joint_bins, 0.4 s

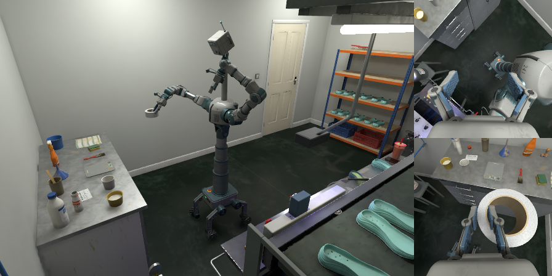R joints 122 61 -100 115 -101 60 43, 550 -231 1299, 73 25 -64, 31 -95 -1, 21. L joints 5 131 60 101 -28 98 9, 231 198 1529, 32 -29 -90, -71 -70 -3, 96. Torso joints 454. Base. Camera 1115 1700 1972, -44 -79 -43, -87 49 0

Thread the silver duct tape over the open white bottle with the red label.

128 129 128 128 128 128 128 2 128 129 128 128 128 128 128 255 128 191 172 130
